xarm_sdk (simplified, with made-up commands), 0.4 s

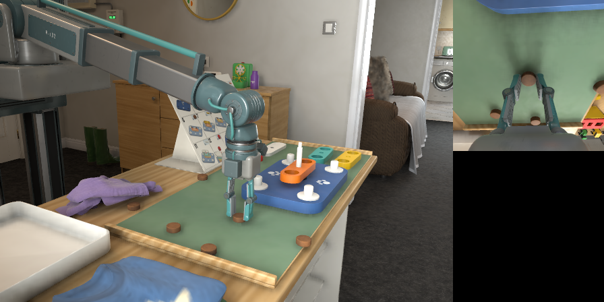R 799 -115 30, 0 0 -100, 100 -5 0, 29. Camera 1121 -847 389, -42 87 -27, 90 44 1
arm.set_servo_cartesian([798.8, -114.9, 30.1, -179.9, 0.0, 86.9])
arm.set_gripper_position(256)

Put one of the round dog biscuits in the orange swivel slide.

arm.set_servo_cartesian([800.2, -108.6, 45.1, -179.9, 0.0, 86.9])
arm.set_gripper_position(229)
